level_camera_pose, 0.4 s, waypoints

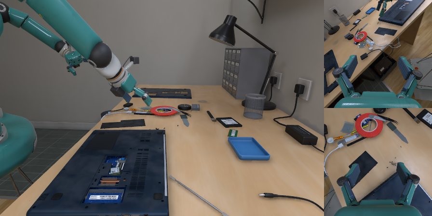R -86 191 707, 40 74 54, 82 -3 -57, 89. L -388 104 1004, 70 46 -55, -70 32 -63, 96. Camera 300, 0 29 96, 100 0 0
R478548427540574554582497443089 L403526501570546445430532437096

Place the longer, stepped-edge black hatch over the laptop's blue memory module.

R479551438553577536551505414089 L403526501570546445429532437096
